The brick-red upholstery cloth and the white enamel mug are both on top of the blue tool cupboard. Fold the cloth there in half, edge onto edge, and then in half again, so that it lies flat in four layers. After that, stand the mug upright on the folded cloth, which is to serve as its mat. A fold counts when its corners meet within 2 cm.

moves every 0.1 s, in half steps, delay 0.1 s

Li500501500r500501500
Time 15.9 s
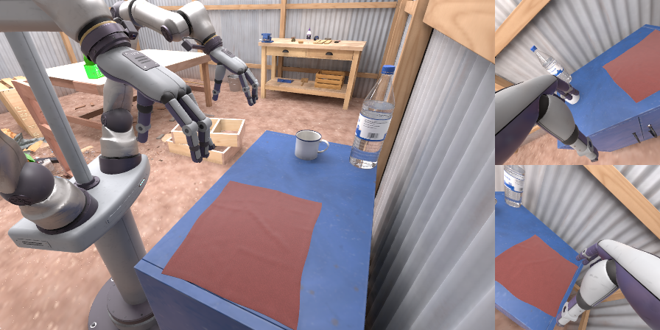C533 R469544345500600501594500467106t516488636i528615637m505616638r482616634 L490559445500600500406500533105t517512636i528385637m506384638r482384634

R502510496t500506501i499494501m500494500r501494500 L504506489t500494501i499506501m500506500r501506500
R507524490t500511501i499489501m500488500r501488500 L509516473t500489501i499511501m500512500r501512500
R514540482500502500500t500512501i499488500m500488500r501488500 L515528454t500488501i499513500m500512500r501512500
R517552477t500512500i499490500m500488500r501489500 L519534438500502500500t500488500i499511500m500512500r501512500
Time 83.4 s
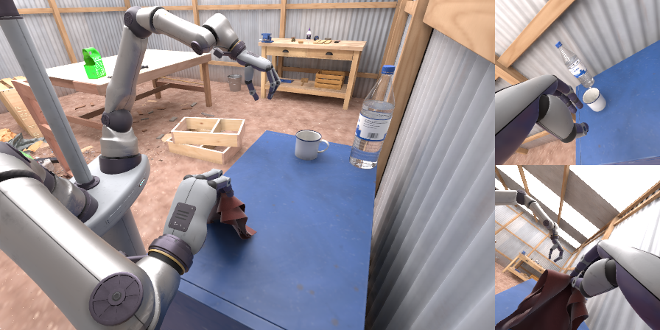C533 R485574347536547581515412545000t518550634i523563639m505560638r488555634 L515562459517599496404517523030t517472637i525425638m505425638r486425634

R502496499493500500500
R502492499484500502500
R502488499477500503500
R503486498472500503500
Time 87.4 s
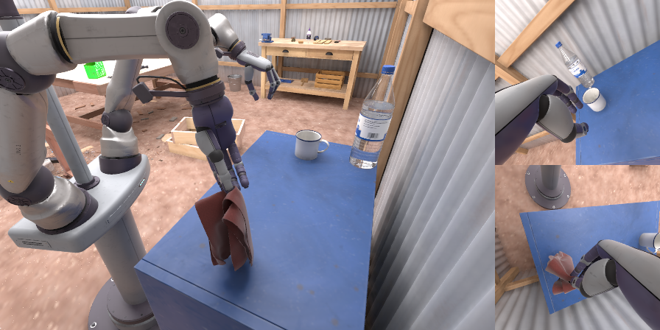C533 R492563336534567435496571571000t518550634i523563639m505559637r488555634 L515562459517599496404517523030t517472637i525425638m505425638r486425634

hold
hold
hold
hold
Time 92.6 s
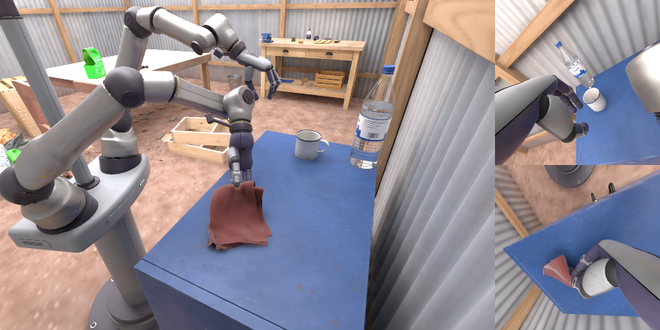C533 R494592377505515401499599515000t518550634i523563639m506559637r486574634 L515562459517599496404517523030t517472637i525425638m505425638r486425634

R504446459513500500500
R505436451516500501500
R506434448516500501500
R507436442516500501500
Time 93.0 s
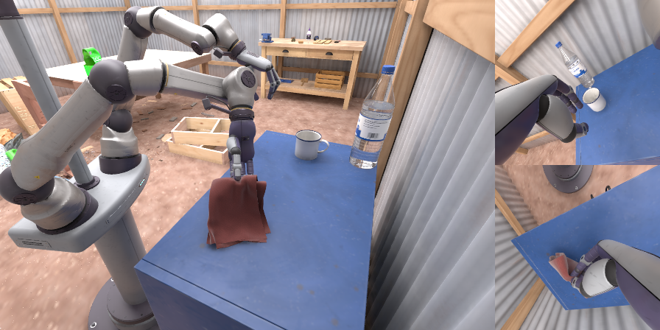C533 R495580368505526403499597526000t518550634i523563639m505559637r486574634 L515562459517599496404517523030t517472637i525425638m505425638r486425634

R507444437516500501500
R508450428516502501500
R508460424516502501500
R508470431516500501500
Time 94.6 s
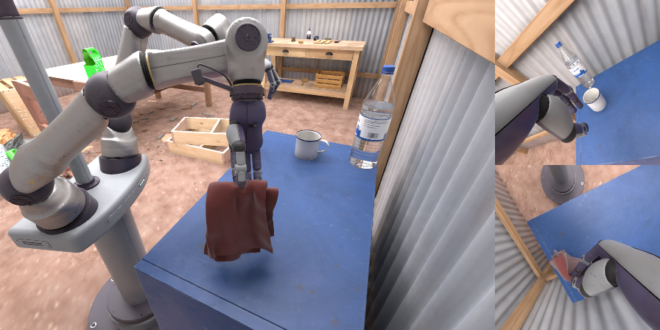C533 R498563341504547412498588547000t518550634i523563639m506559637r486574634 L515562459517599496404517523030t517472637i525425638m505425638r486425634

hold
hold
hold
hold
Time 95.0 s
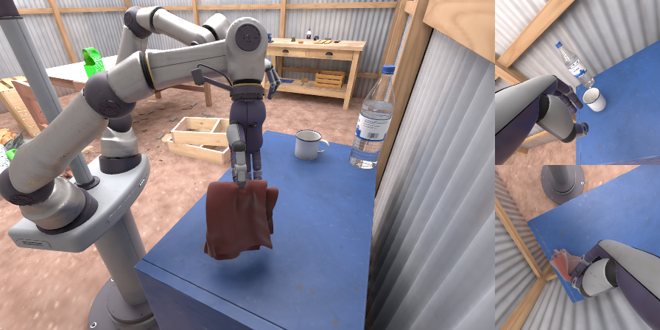C533 R498563341504547412498588547000t518550634i523563639m506559637r486574634 L515562459517599496404517523030t517472637i525425638m506425638r486425634

hold
hold
hold
hold
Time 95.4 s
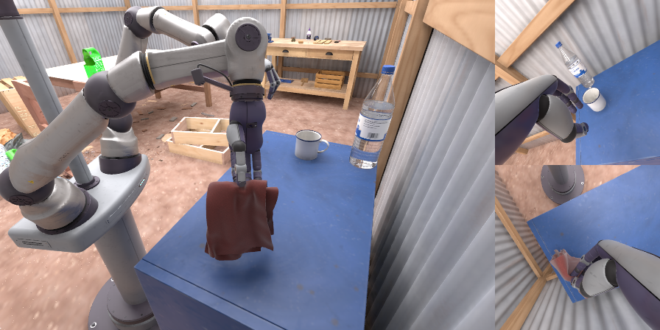C533 R498563341504547412498588547000t518550634i523563639m506559637r486574634 L515562459517599496404517523030t517472637i525425638m506425638r486425634

hold
hold
hold
hold
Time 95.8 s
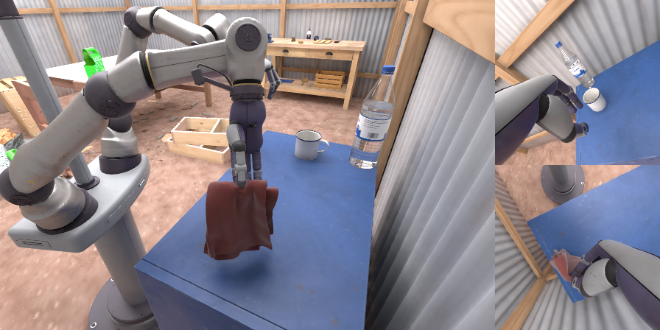C533 R498563341504547412498588547000t518550634i523563639m505559637r486574634 L515562459517599496404517523030t517472637i525425638m505425638r486425634

hold
hold
hold
hold
hold
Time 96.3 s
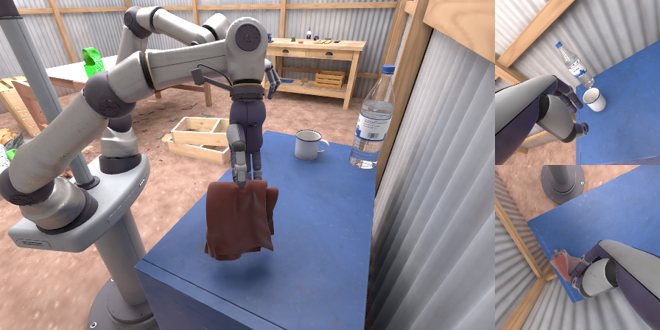C533 R498563341504547412498588547000t518550634i523563639m505559637r486574634 L515562459517599496404517523030t517472637i525425638m505425638r486425634

hold
hold
hold
R500510510
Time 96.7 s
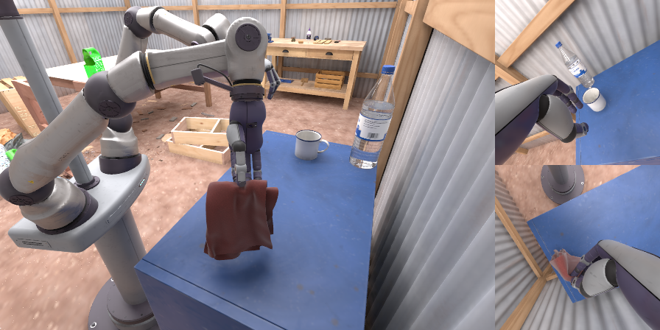C533 R498563341504547412498588547000t518550634i523563639m505559637r486574634 L515562459517599496404517523030t517472637i525425638m506425638r486425634

R500522523497500500500
R498532534496500501500
R499538541494500499500
R499542551492500499500
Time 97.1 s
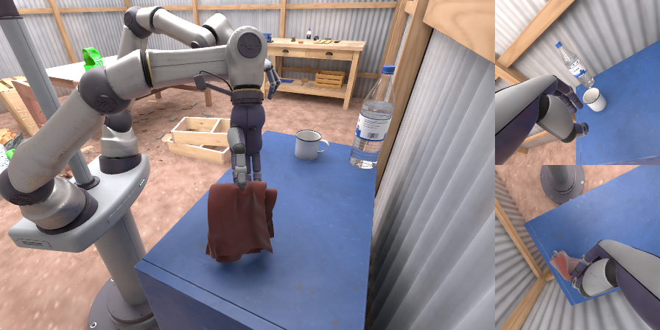C533 R498567345504545411498589545000t518550634i523563639m505559637r486574634 L515562459517599496404517523030t517472637i525425638m505425638r486425634

R498542557489498498500
R498542557487498500500
R497542560487500500500
R497542560487500500500
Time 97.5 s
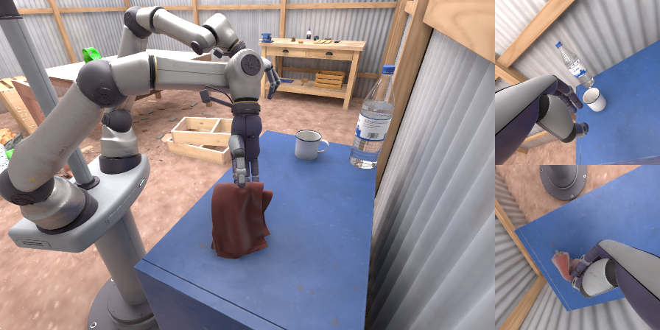C533 R497576357505537407498593537000t518550634i523563639m506559637r486574634 L515562459517599496404517523030t517472637i525425638m506425638r486425634

R497542560487500500500
R498542557487500500500
R498546557487500500500
R496542548487500500500
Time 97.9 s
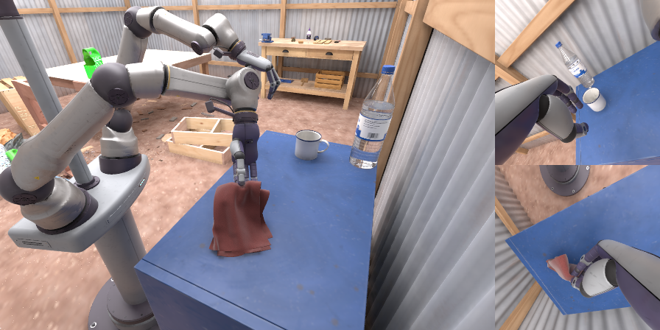C533 R497585369505528404499596528000t518550634i523563639m505559637r486574634 L515562459517599496404517523030t517472637i525425638m505425638r486425634

R499536541487500500500
R499528531492500499500
R500520523494500499500
R500512513
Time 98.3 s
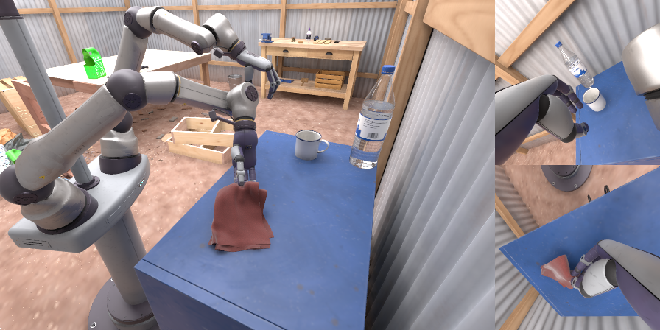C533 R496592378505519402499598519000t518550634i523563639m506559637r486574634 L515562459517599496404517523030t517472637i525425638m505425638r486425634

hold
R499500498500500500500
hold
hold
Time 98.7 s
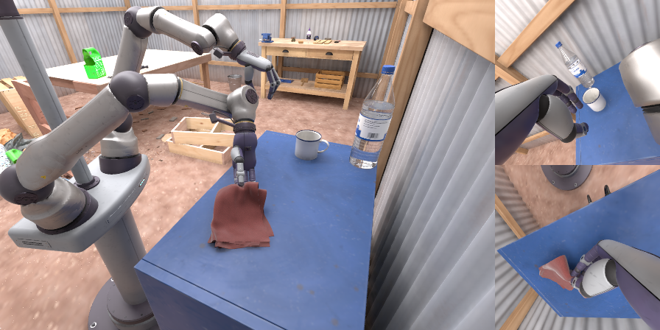C533 R496594380505518402499598518000t518550634i523563639m505559637r486574634 L515562459517599496404517523030t517472637i525425638m506425638r486425634

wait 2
R495490496504506499500 Lt500505500i500495500m500495500r500495500
R488480491510512497500 Lt500511500i501489500m500489500r499489500
R484470485514516495500 Lt500515500i501485500m500485500r499485500
R478466481518520494500 L499500498t500517500i502484500m500483500r498483500
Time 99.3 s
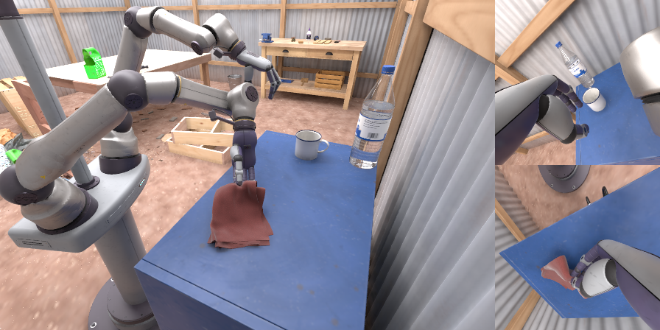C533 R495592379501521402501598521000t518550634i523563639m505559637r486574634 L515562459517599496404517523040t517477637i525420638m506420638r486419634

R474460479521524494500 L496502491494500502500t500517500i502484500m500483500r499484500
R473456478522526493500 L491504482489502506500t500512500r499489500
R472456476522526493500 L487506472484504509500
R471456475522526493500 L483508465482506509500i500498500
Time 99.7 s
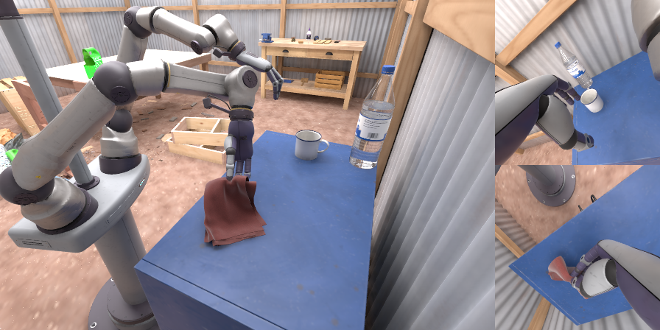C533 R489584375486536408510593535000t518550634i523563639m505559637r486574634 L514562457515599492404516523080t517497637i527400638m505399638r484400634

R473456475522528493500 L483510460478506511500
R473456475522528493500 L480510457477506513500
R473458475522526493500 L479510456475506514500
R472458476522526493500 L480510457475506514500
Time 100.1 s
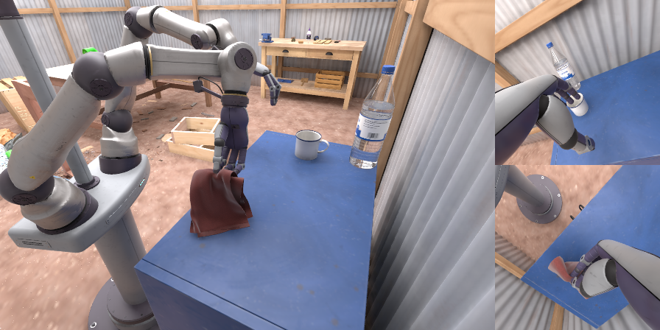C533 R482575370471552420523585547000t518550634i523563639m505559637r486574634 L510564448506597476404513525085t517499637i527398638m505398638r484398634

R475462474522526493500 L482510456475506514500
R478466474522526493500 L479510456477506513500
R482474476520528493500 L479510456477506513500
R485480476514530492500 L479512456474508512500
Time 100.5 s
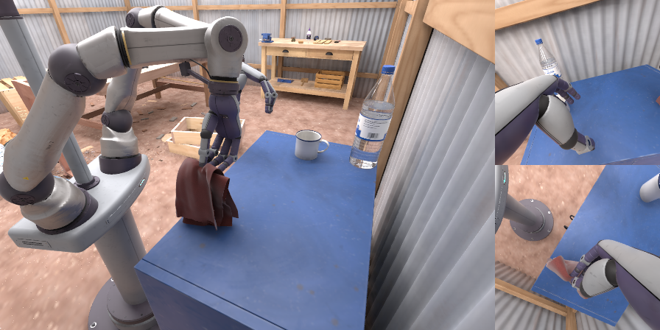C533 R476568365460566436537575555000t518550634i523563639m506559637r486574634 L505566438496591459404508527085t517499637i527398638m505398638r484398634

R490486480508532494500 L482512456474506512500
R494488482504534495500 L482512456475506514500
R494492482501536494500 L481512454475506514500
R493492480500536493500 L481514454475508514500
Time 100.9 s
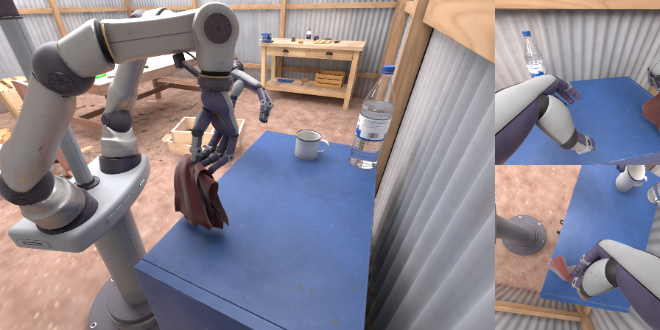C533 R474564362451573452554569549000t518550634i523563639m506559637r486574634 L500568427486581443405505531085t517499637i527398638m505398638r484398634

R494492482500534493500 L481516454477508513500
R494494482501534494500 L481516452477506513500
R494494482502534493500t503525487 L483514450474506512500
R496494481502534493500 L483516450474506512500
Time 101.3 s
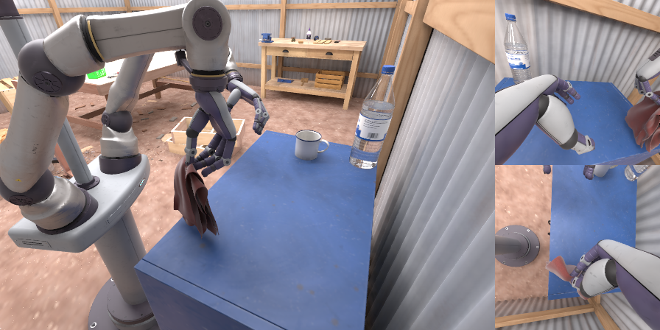C533 R472563358443575467568566533000t517550634i523563639m506559637r486574634 L496571416476568431406502535085t517499637i527398638m506398638r484398634

R497494482502534493500 L483518450475506514500
R496496481500534493500 L481518449475506514500
R494496482500534493500 L481518449474506512500
R494496482502536493500 L482520446474506512500
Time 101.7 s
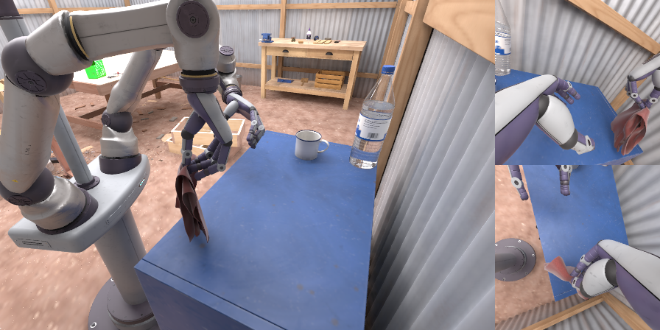C533 R471562355441579483577562515000t517550634i523563639m505559638r486574634 L492574405467552421408500539085t517499637i527398638m505398638r484398634

R496496481502534493500 L483520448475506514500
R495496484501534494500 L481518449475506514500
R494496482500534493500 L481520449475506514500
R494496482501534492500 L483520448475506514500
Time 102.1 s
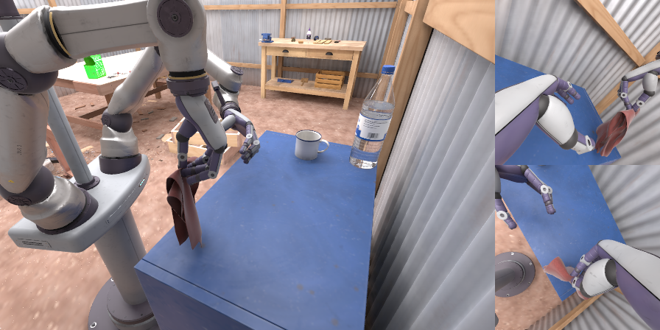C533 R470561352442581500581558494000t517550634i523563639m506559638r486574634 L487577393459533415410499543085t517499637i527398638m505398638r484398634

R494496482502534493500 L483520448474506512500
R494496482501534494500 L482520446476506511500
R495498484501530494500 L484518452478506511500
R495498486501526494500 L485516461482506509500
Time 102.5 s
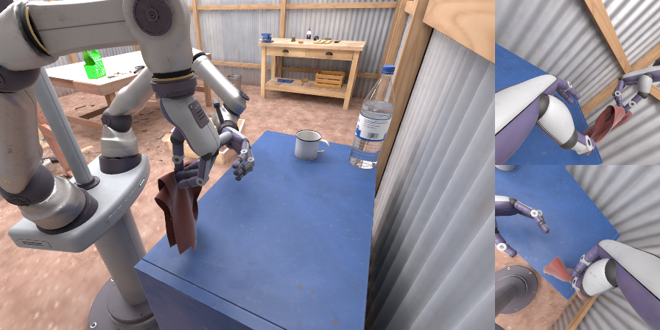C533 R469561349448584515580554474000t517550634i523563639m506560638r486574634 L483581381453514413412500547085t517499637i527398638m506398638r484398634

R497498490499520496500 L490512470486504508500
R497498492500514497500 L492508476489502506500
R498498497502508499500 L495506486
L498502497498500501500
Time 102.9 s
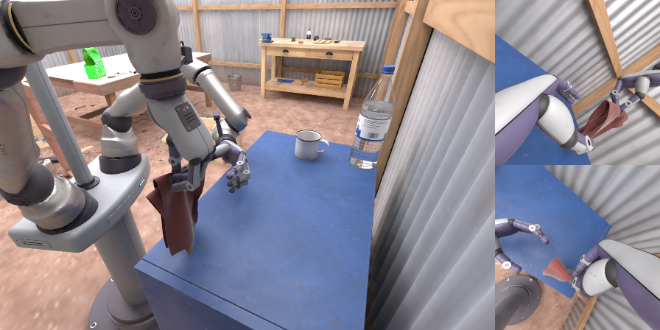C533 R468560346454586523577552462000t517550634i523563639m506560638r486574634 L481583374450501413413500550085t517499637i527398638m505398638r484398634

R500500500
hold
hold
hold
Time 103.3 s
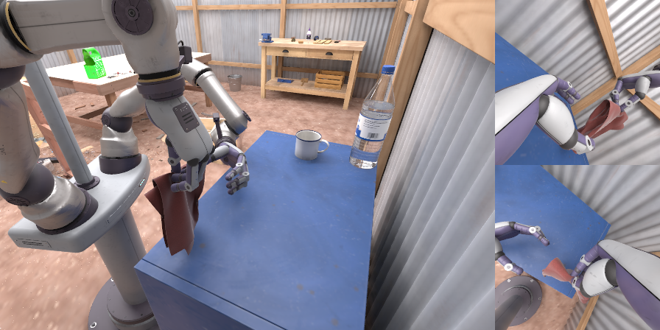C533 R468560346454586524576552461000t517550634i523563638m506560638r486574634 L480583374450500413413500550085t517499637i527398638m506398638r484398634

hold
hold
hold
hold
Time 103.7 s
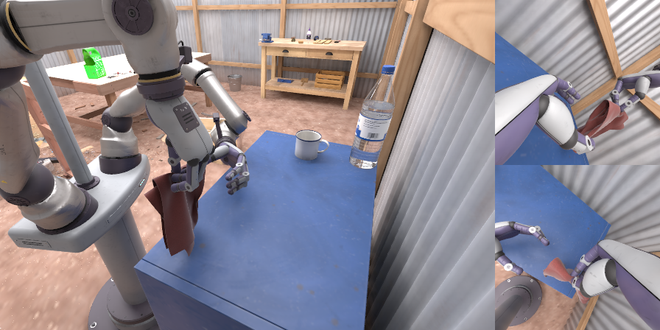C533 R468560346454586524576552461000t517550634i523563639m505560638r486574634 L480583374450500413413500550085t517499637i527398638m506398638r484398634

hold
hold
hold
hold
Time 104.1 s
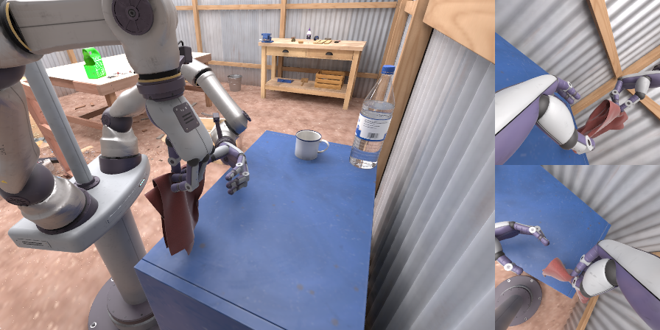C533 R468560346454586524576552461000t517550634i523563639m506560638r486574634 L480583374450500413413500550085t517499637i527398638m506398638r484398634

hold
hold
hold
hold
hold
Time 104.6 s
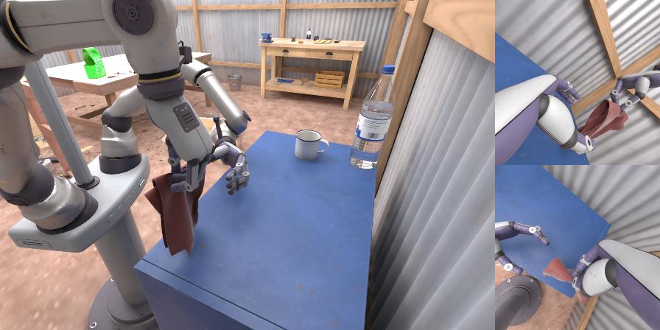C533 R468560346454586524576552461000t517550634i523563639m506560638r486574634 L480583374450500413413500550085t517499637i527398638m506398638r484398634

hold
hold
hold
hold
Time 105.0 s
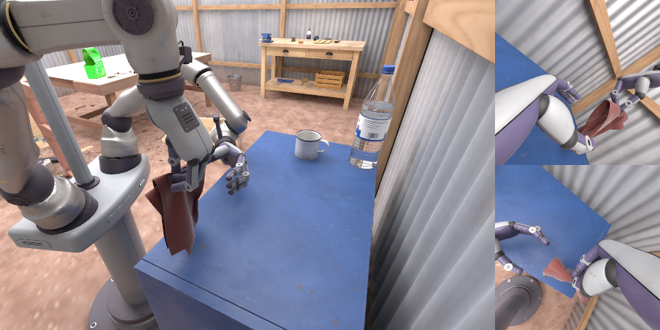C533 R468560346454586524576552461000t517550634i523563638m505560638r486574634 L480583374450500413413500550085t517499637i527398638m505398638r484398634

hold
hold
hold
L492500486
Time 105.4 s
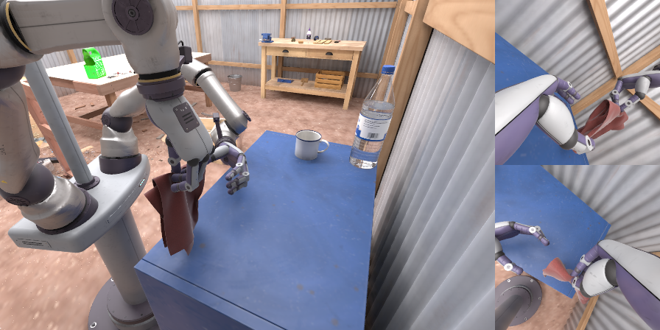C533 R468560346454586524576552461000t517550634i523563638m506560638r486574634 L480583374450500413413500550085t517499637i527398638m505398638r484398634

L485500471
L475502454
L471502445
L466502435
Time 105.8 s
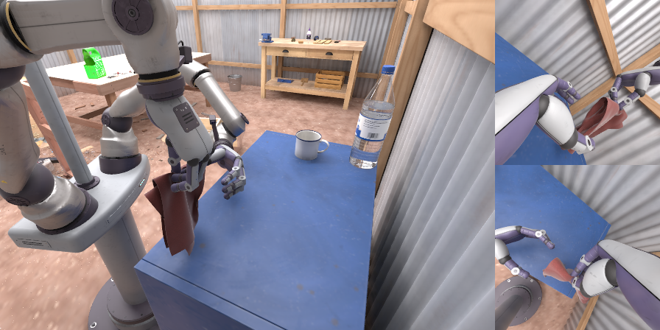C533 R468560346454586524576552461000t517550634i523563638m506560638r486574634 L477583368450500413413500550085t517499637i527398638m505398638r484398634

L469500439
L474502452
L483500470
L494500485
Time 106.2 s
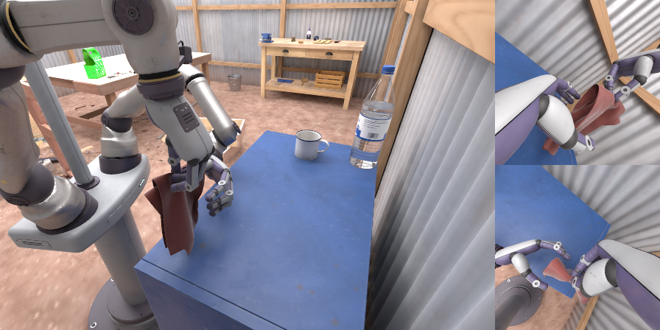C533 R468560346454586524576552461000t517550634i523563639m506560638r486574634 L471583355450500413413500550085t517499637i527398638m506398638r484398634

hold
L500500500
hold
Lt500497500i500503500m500502500r500501500
Lt500494500i500505500m500505500r500504500
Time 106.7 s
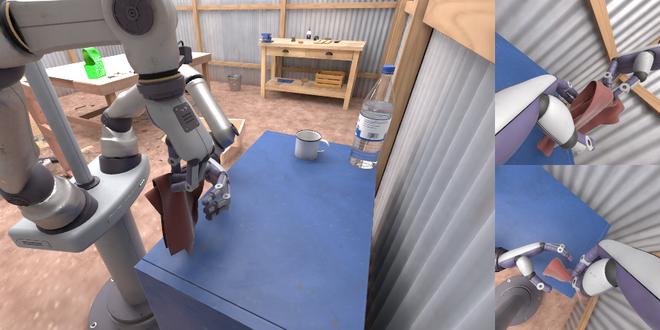C533 R468560346454586524576552461000t517550634i523563639m505560638r486574634 L470583353450500413413500550084t517499637i527398638m506398638r484398634

hold
Lt500495500i500505500m500505500r500504500
Lt500495500i500505500m500505500r500504500
Lt500495500i500505500m500505500r500504500
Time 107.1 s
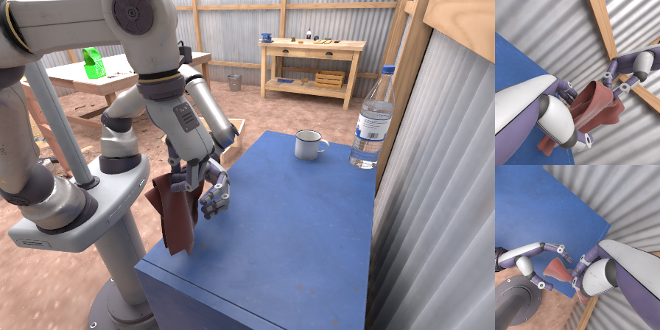C533 R468560346454586524576552461000t517550634i523563639m505560638r486574634 L470583353450500413413500550072t517493637i527404638m506404638r484402634

Lt500495500i500505500m500505500r500504500
Lt500496500i500505500m500505500r500504500
Lt500496500i500505500m500506500r500504500
Lt500496500i500505500m500506500r500505500
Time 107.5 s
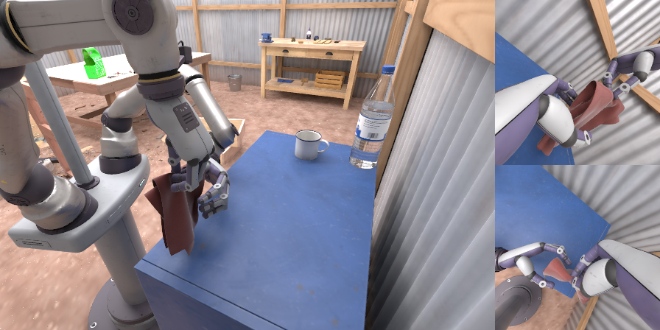C533 R468560346454586524576552461000t517550634i523563639m505560638r486574634 L470583353450500413413500550060t517487637i526411638m506410638r484407634

Lt500496500i500505500m500506499r500505500
Lt500496500i500505500m500506499r500505499
Lt500496500i500505500m500506500r500505499
Lt500496500i500505500r500505500
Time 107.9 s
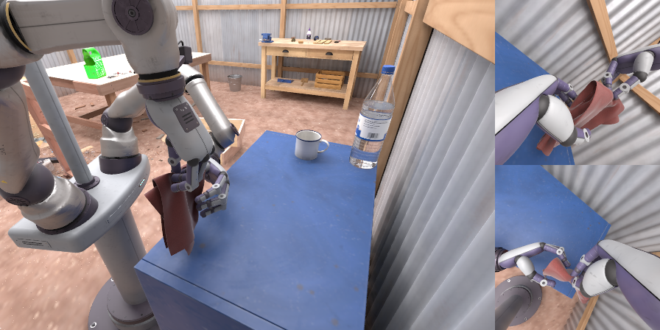C533 R468560346454586524576552461000t517550634i523563639m505560638r486574634 L470583353450500413413500550048t517482637i525417638m506418638r485414634

Lt500496500i500505500m500505500r500505500
Lt500496500i500505500m500505500r500505500
Lt500496500i500505500m500505500r500505500
Lt500496500i500505500m500505500r500505500
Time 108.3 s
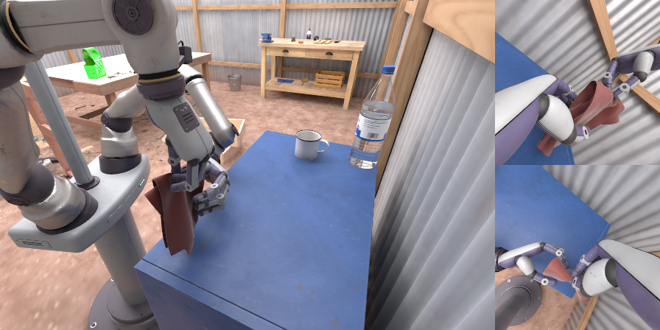C533 R468560346454586524576552461000t517550634i523563639m505560638r486574634 L470583353450500413413500550037t517478637i525423638m505424638r486420634

Lt500496500i500505500m500505500r500505500
Lt500496500i500505500m500505500r500505500
Lt500496500i500505500m500505500r500505500
Lt500495500i500505500m500505500r500505500
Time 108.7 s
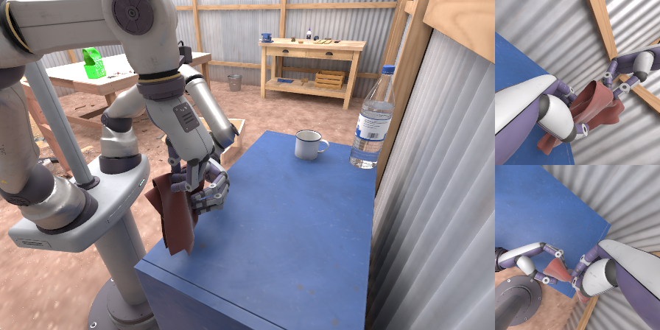C533 R468560346454586524576552461000t517550634i523563639m506560638r486574634 L470583353450500413413500550026t517473637i524430638m506431638r486426634

Lt500495500i499505500m500505500r500505500
Lt500495500i499505500m500505500r500505500
Lt500495500i499505500m500505500r500505500
Lt499495500i499506500m500505500r500505500
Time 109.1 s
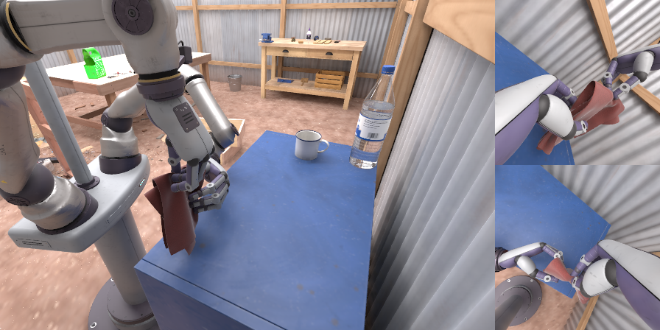C533 R468560346454586524576552461000t517550634i523563639m506560638r486574634 L470583353450500413413500550014t517467637i524436638m505437638r487433634

Lt499495500i499506500m500505500r500505500
Lt500495500i499506500m500505500r500505500
Lt500495500i499506499m500505500r500505500
Lt500495500i500505499m500505500r500505500
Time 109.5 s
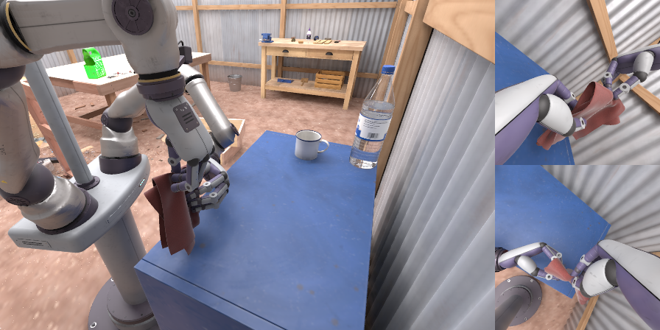C533 R468560346454586524576552461000t517550634i523563639m506560638r486574634 L470583353450500413413500550001t516461637i523443638m506443638r487439634

Lt500494500r500505500
Lt500492499r500505500
Lt501484495i499509497m500506497r500504500
Lt503472489i499517493m500510495r500503500
